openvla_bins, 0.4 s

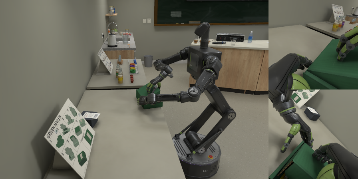R 168 22 1775, -13 94 32, -92 1 -39, 72, tips 16 7 125, 21 94 125, 4 93 125, -12 93 122, -27 92 108. L 103 108 1728, 30 41 86, 88 23 -42, 96, tips 15 12 123, 21 -99 126, 4 -106 125, -12 -107 122, -28 -103 103. Base. Camera 1610, -1 -93 -38

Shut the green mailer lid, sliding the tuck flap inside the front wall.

132 133 131 122 124 139 158 128 124 128 129 128 128 128 128 128 128 128 128 128 128 128 128 128 129 128 128 128 255 128 128 128 128 128 128 128 128 128 128 128 128 128 128 128 128 128 128
